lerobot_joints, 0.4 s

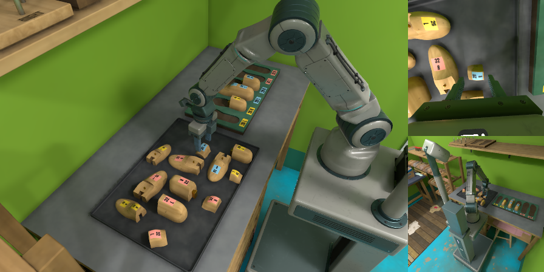R joints -30 37 -24 112 25 36 -2, 520 93 58, 0 0 -100, -14 -99 0, 55. Torso joints 515. Base. Camera 202 727 802, 31 -63 -71, -90 -44 0
{"j1.pos": -30.5, "j2.pos": 37.4, "j3.pos": -24.2, "j4.pos": 112.3, "j5.pos": 25.5, "j6.pos": 35.7, "j7.pos": -2.5, "grip.pos": 50, "t1.pos": 515.1, "forward.pos": 0.0, "left.pos": 0.0, "turn_left.pos": 0.0}

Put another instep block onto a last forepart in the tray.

{"j1.pos": -29.1, "j2.pos": 40.2, "j3.pos": -22.1, "j4.pos": 112.6, "j5.pos": 27.1, "j6.pos": 31.9, "j7.pos": -3.6, "grip.pos": 50, "t1.pos": 515.1, "forward.pos": 0.2, "left.pos": 0.0, "turn_left.pos": 0.0}
